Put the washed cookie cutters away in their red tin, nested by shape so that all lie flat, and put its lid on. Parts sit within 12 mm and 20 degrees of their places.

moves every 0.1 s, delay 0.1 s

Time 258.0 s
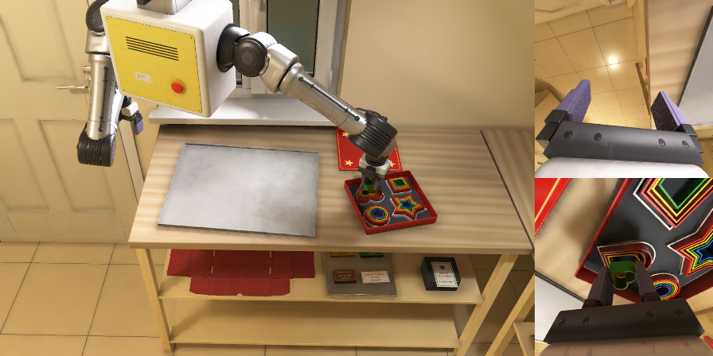C543 R591817574500600500586500449036e570716517 L372796628500600500591500460094e373752546

hold
hold
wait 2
R500501500
R498503501500501501500
R498505501500502501500
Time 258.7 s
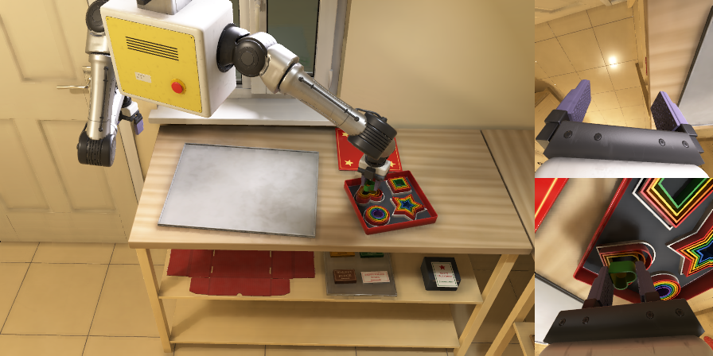C543 R591817574500600500586500449036e569716517 L372797628500600500591500460094e373752546

R499506501
R500506500
R500506500
R499506500
R499505501
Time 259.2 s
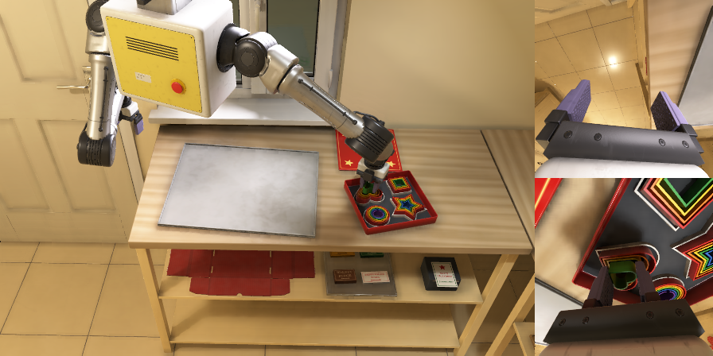C543 R591821574500600500585500448036e568719517 L372797628500600500591500460094e373752546

R500505500
R501505500
R500504500
R500503500
R500501500
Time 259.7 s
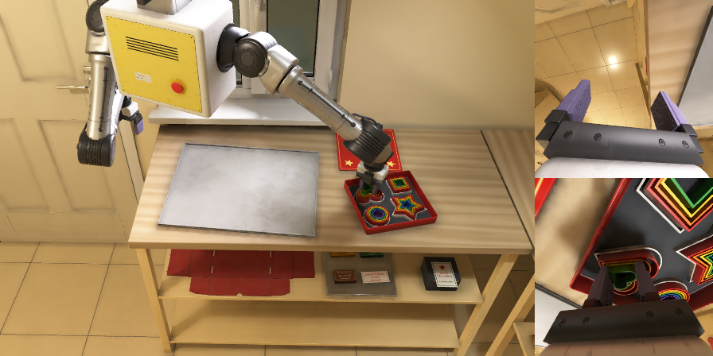C543 R590823574500600500585500448036e567722518 L372797628500600500591500460094e373752546

hold
R500500500
hold
hold
R500500500500500500510
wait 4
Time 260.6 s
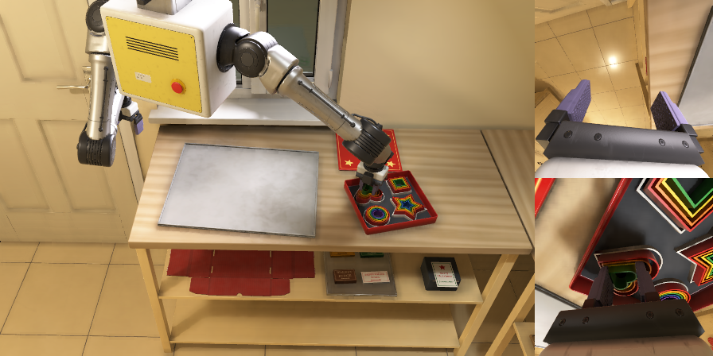C543 R590823574500600500585500448040e567722518 L372797628500600500591500460094e373752546

hold
R500497500
R500493500
R501486501
R500480503
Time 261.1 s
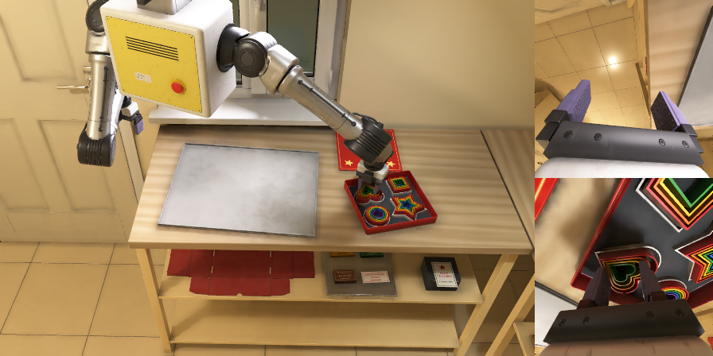C543 R590821574500600500585500448046e567721518 L372797628500600500591500460094e373752546

R502479512
R504485526
R506492540
R506497547
R506499550
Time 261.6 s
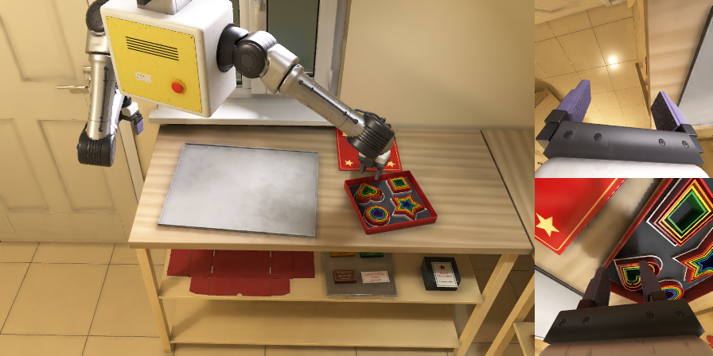C543 R592814587499600500585501448046e570720521 L372797628500600500591500460094e373752546

R507500551
R507500551
R506500551
R505500549
R505500546
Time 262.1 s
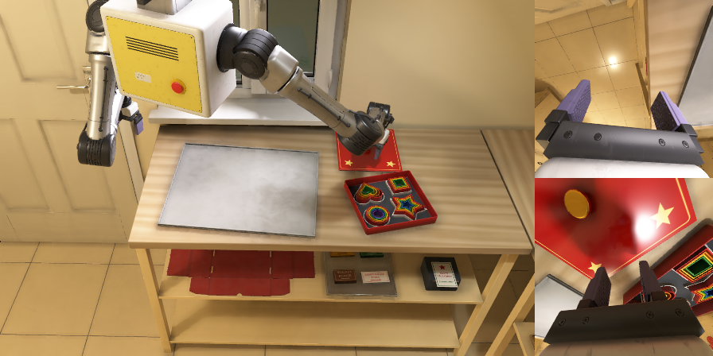C543 R596814614499600500585501448046e567734542 L372797628500600500591500460094e373752546

R506501540
R506503534
R505505528
R503508522
R502509515
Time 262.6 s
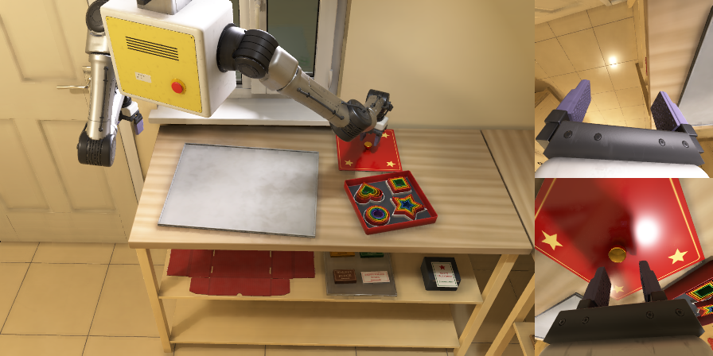C543 R599815632499600500585501448046e563739564 L372797628500600500591500460094e373752546

R501509508
R501508503
R501505500
R500503500
hold
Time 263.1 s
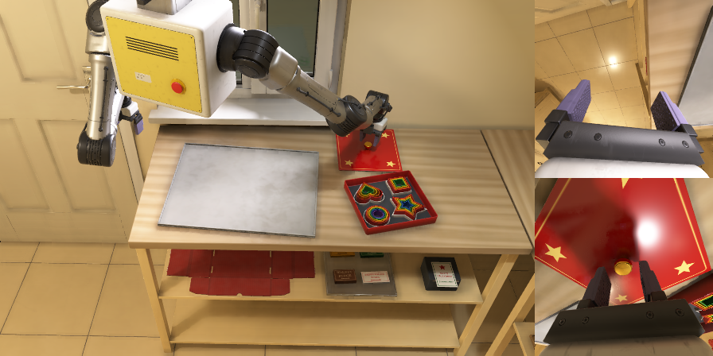C543 R599819636500600500585500448046e561740571 L372797628500600500591500460094e373752546

hold
hold
R499503499
R498505499
R498508499
R498510499
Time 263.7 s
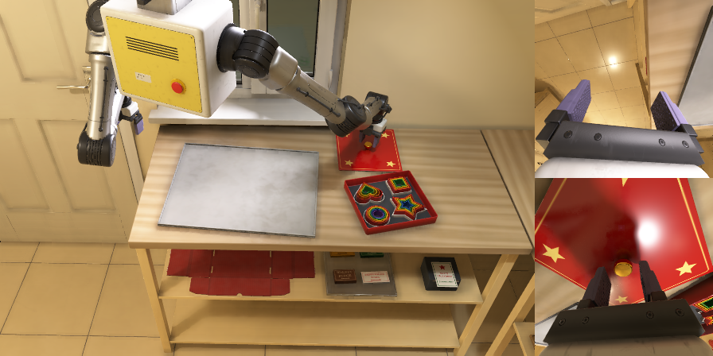C543 R599820635500600500585500448046e560741571 L372797628500600500591500460094e373752546

R499511499
R499511500
R499510500
R499508500
R500505500
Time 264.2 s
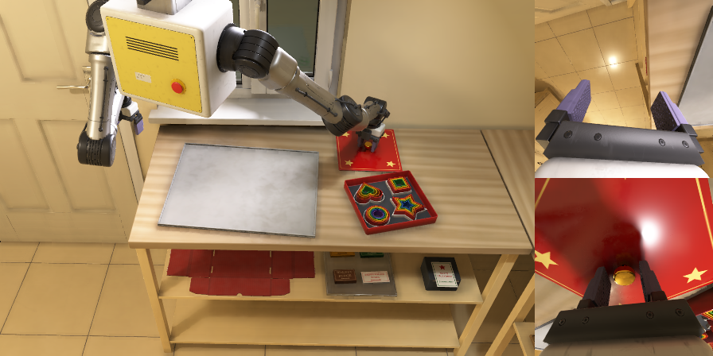C543 R598826635499600500585501448046e558742574 L372797628500600500591500460094e373752546

R501503500
hold
R500501500
R500501500500500500493
hold
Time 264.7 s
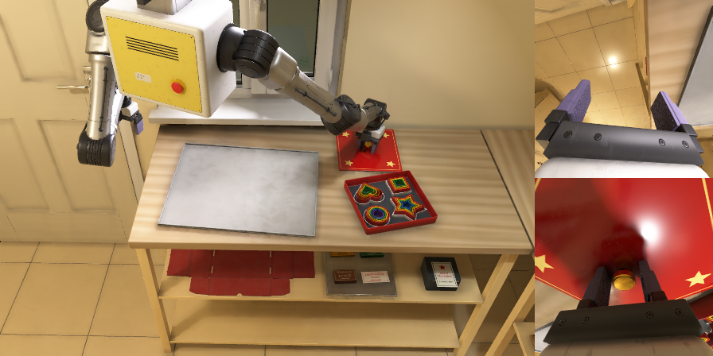C543 R598828635500600500585500448046e557743575 L372797628500600500591500460094e373752546

hold
R500500500500500500504
R500500500500500500504
R500500500500500500504
R500500500500500500504
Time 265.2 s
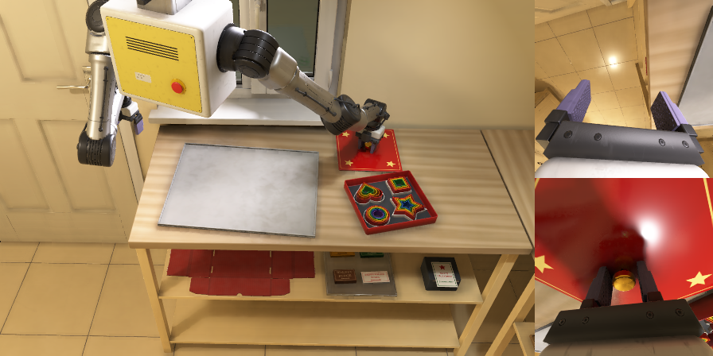C543 R598828635500600500585500448040e557743576 L372797628500600500591500460094e373752546

hold
R500500500500500500504
R500500500500500500504
hold
R500500500500500500504
hold
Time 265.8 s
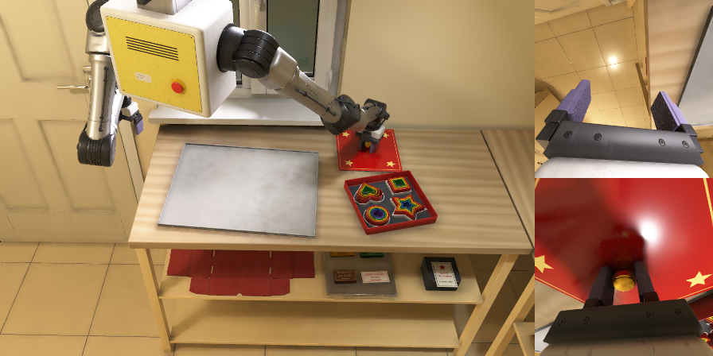C543 R598828635500600500585500448033e557743576 L372797628500600500591500460094e373752546

R500500500500500500504
hold
hold
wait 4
R500498501
R500496501
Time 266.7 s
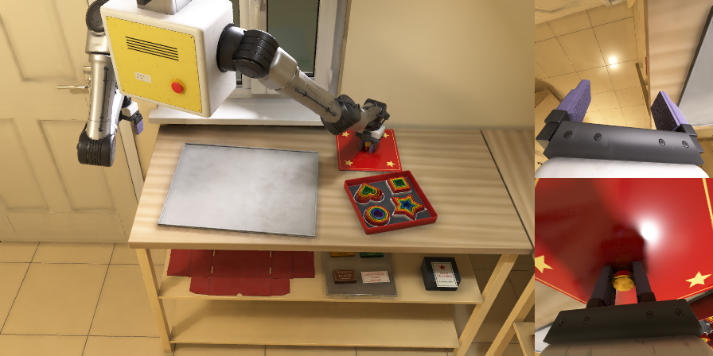C543 R598828635500600500585500448029e557743576 L372797628500600500591500460094e373752546

R502495500
R504494500
R507495499
R510496499
R514497498
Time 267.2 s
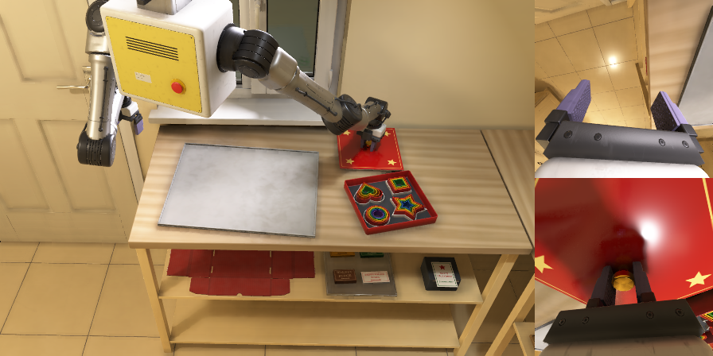C543 R600826635499600500585500448029e558742575 L372796628500600500591500460094e373752546

R516498497
R518499497
R519499497
R518498499
R515497499
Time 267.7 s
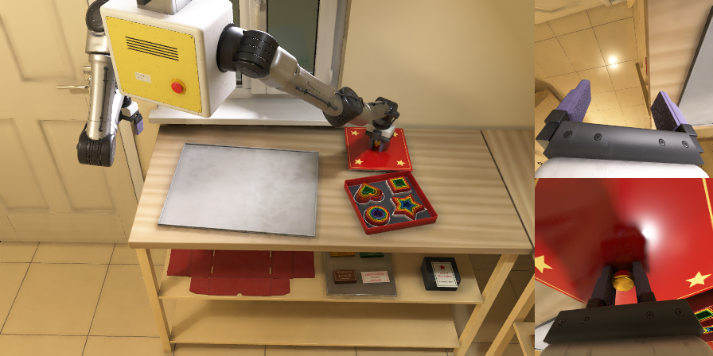C543 R608825633499600500585501448029e559739582 L372797628500600500591500460094e373752546

R511494499
R508491498
R506487497
R503485497
R501483493
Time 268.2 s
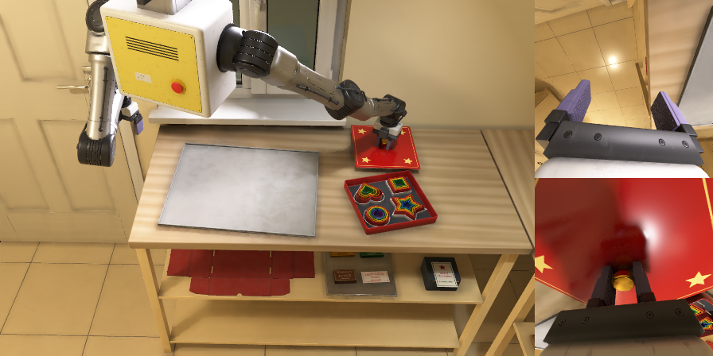C543 R614821633500600500585500448029e561736584 L372797628500600500591500460094e373752546

R499484488
R499486481
R498489476500501500500
R497494476500506500500
R497498477500511500500e505497472
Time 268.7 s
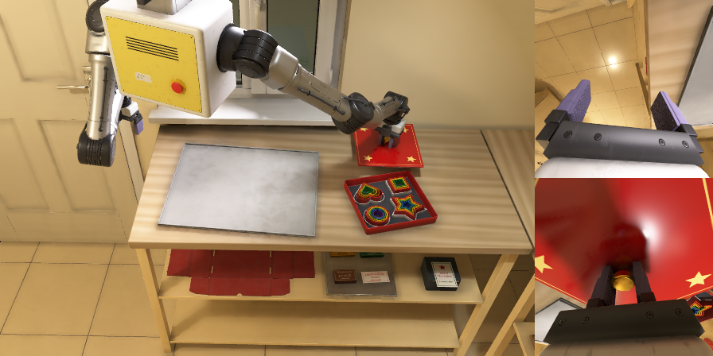C543 R613814625500600500585500448029e566736566 L372797628500600500591500460094e373752546

R497500477500514500500
R497501473500516500500
R497501470500517500500
R497500471500518501500
R498499471500518501500
